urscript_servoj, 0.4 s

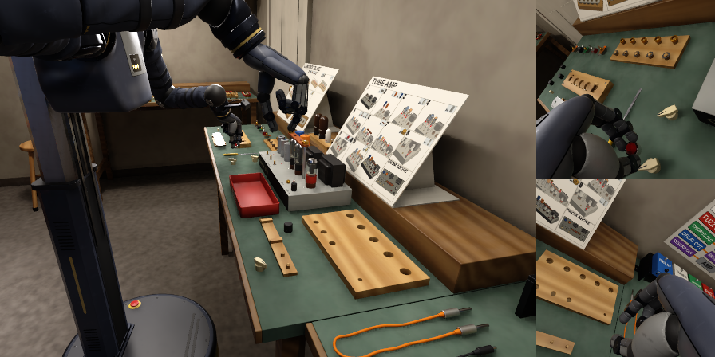R joints 102 84 -95 129 68 -69 49, 462 -331 311, 0 0 -100, 100 0 0, 6, tips 15 32 124, 15 62 125, 6 43 74, -10 40 66, -21 39 60. L joints -2 48 -29 132 4 -113 106, 346 330 80, 0 0 -100, -38 -92 0, 11, tips 15 -33 125, 24 -61 126, 6 -58 125, -10 -43 56, -22 -42 51. Torso joints 789. Base. Camera 402 -915 450, 5 92 -38, 100 -6 0
servoj([1.7835, 1.4608, -1.6604, 2.2502, 1.1851, -1.2060, 0.8630]) # right
rq_move(239) # right
set_thumb([0.015, 0.032, 0.124]) # right
set_index([0.015, 0.062, 0.125]) # right
set_middle([0.006, 0.043, 0.074]) # right
set_ring([-0.010, 0.040, 0.066]) # right
set_little([-0.021, 0.039, 0.060]) # right
servoj([-0.0359, 0.8361, -0.5103, 2.3105, 0.0664, -1.9737, 1.8473]) # left
rq_move(225) # left
set_thumb([0.015, -0.033, 0.125]) # left
set_index([0.024, -0.061, 0.126]) # left
set_middle([0.006, -0.058, 0.125]) # left
set_ring([-0.010, -0.043, 0.056]) # left
set_little([-0.022, -0.042, 0.051]) # left
set_torso([0.789])
set_base([0.000, 0.000, 0.0000])

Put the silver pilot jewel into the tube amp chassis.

servoj([1.7816, 1.4626, -1.6617, 2.2511, 1.1833, -1.2031, 0.8632]) # right
rq_move(238) # right
servoj([0.4110, 0.9228, -0.9796, 2.2339, 0.3147, -2.0128, 2.1719]) # left
rq_move(255) # left
set_thumb([0.016, -0.042, 0.122]) # left
set_index([0.023, -0.054, 0.123]) # left
set_middle([0.006, -0.057, 0.125]) # left
set_torso([0.790])
set_base([0.000, 0.000, 0.0003])
